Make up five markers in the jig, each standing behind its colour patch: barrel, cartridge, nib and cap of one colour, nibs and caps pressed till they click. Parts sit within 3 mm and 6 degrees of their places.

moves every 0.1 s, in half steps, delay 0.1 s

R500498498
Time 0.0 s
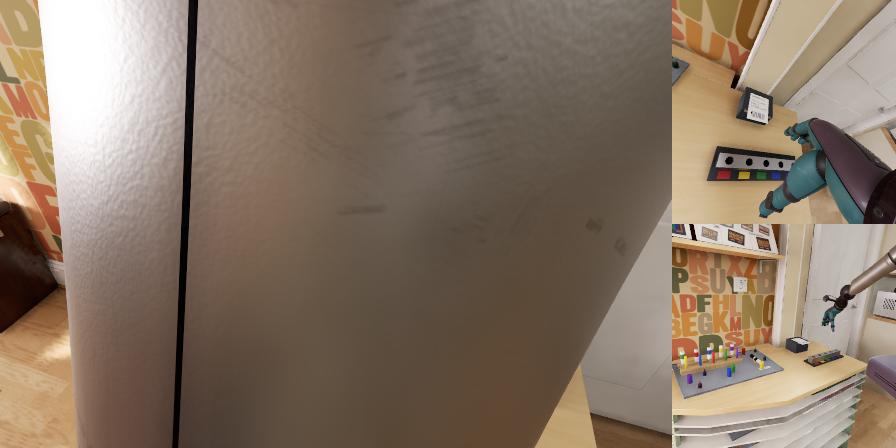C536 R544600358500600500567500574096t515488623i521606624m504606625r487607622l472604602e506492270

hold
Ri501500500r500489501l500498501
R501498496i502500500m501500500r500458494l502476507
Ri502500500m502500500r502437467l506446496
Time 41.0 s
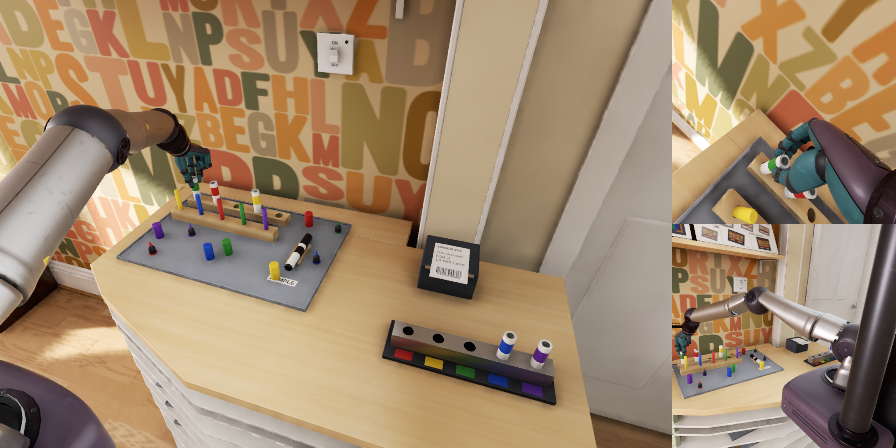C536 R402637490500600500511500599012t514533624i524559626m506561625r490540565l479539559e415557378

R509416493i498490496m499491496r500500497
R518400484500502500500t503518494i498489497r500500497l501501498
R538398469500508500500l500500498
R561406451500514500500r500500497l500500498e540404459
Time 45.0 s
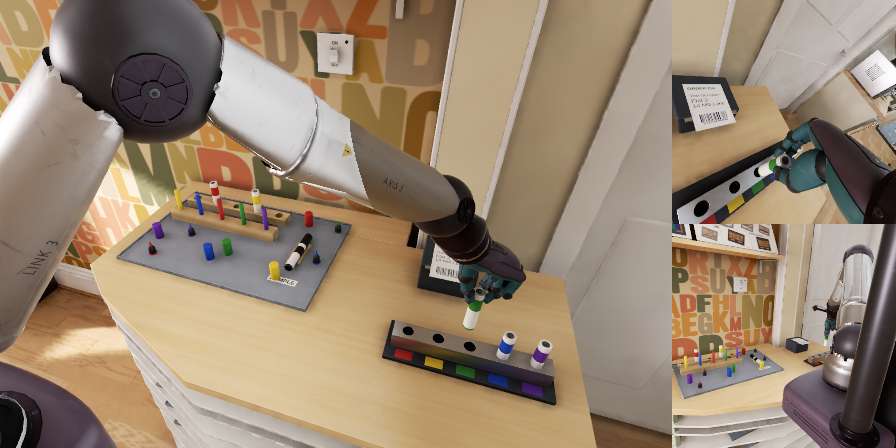C536 R562621362500600500596500529010t514533624i524558626m506560625r490543556l478542551e474519316

R505532495
R498518498
R498508498
hold
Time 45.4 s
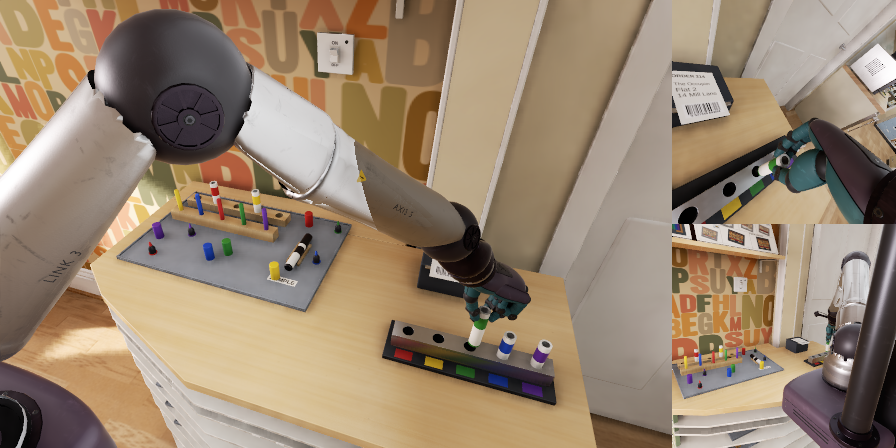C536 R564626361501600501596499528010t516533624i524558626m506559625r490543556l478542551e475521318

hold
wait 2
Rt502520493m500492497
R496498501
R494498501
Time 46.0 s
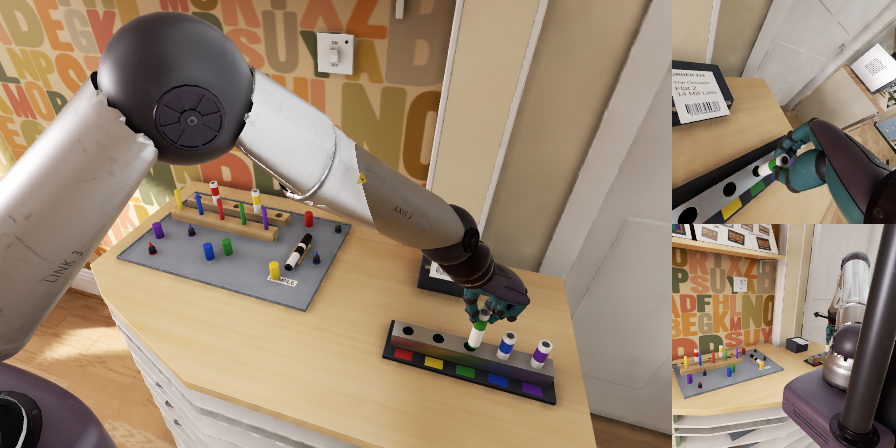C536 R564627361501600501596499528010t516533624i524558626m506559625r490543556l478542551e475521318

hold
hold
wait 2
R496500499502500498500
R494504501505500495500
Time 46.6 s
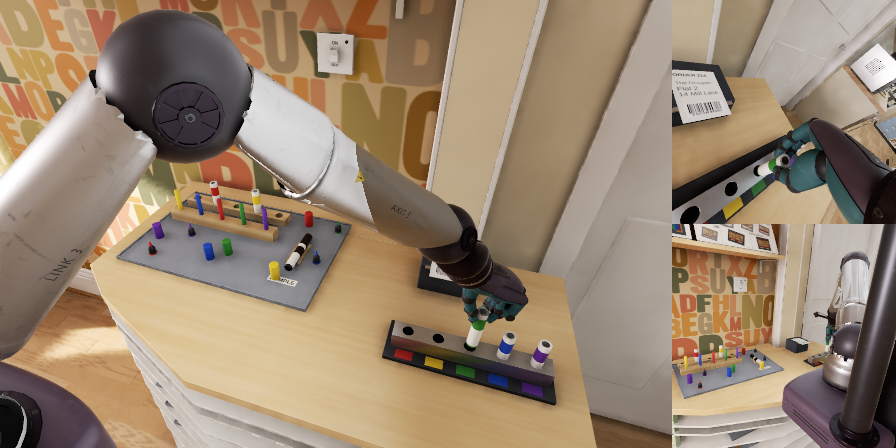C536 R563627361501600501596499527010t515533624i524558626m506560625r490543556l478542551e475521319

R494508501
R494510501
R496510499
R498510498
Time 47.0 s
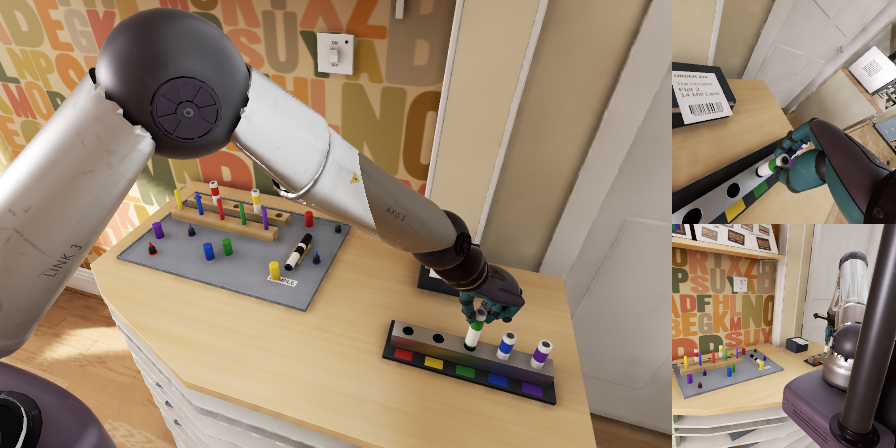C536 R563628362503600503596496527010t515533624i524558626m506560625r490543556l478542551e474521320

R498510498
R498512500
R498512500
R498512500
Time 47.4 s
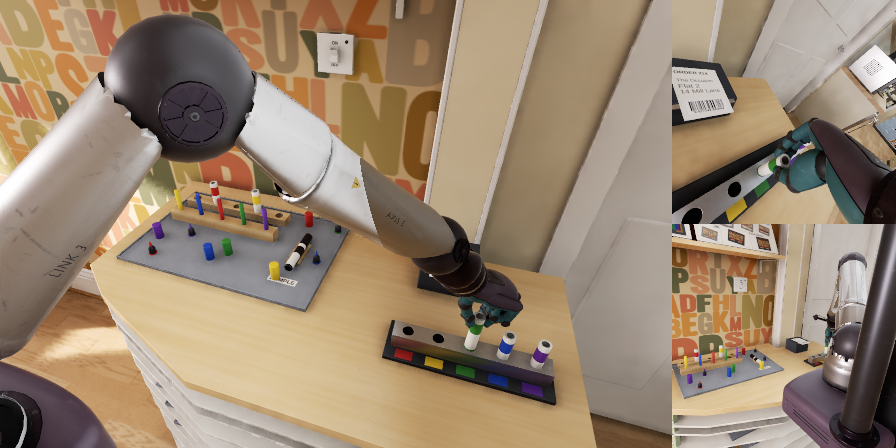C536 R563631362503600503596496527010t515533624i524558626m506560625r490543556l478542551e475523321

R498510498
R498510498
R498510500
R498510500
